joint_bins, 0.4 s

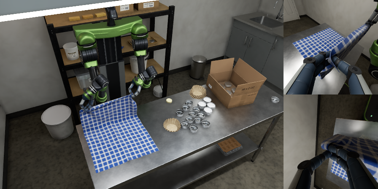R joints 0 19 136 -69 -109 -159, 441 -373 245, 3 -41 -91, -24 88 -40, 0, tips 0 -7 144, 12 3 146, -12 4 147. L joints -8 9 139 76 -110 83, 445 -13 244, 49 -65 -58, -77 -64 6, 0, tips 0 6 145, 12 -3 147, -12 -4 147. Torso joints 625. Camera 1586 -471 1241, -70 33 -63, 43 90 0

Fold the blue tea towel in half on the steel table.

134 163 75 152 132 156 0 128 128 128 128 128 128 128 128 128 126 169 81 102 130 130 0 128 128 128 128 128 128 128 128 128 128
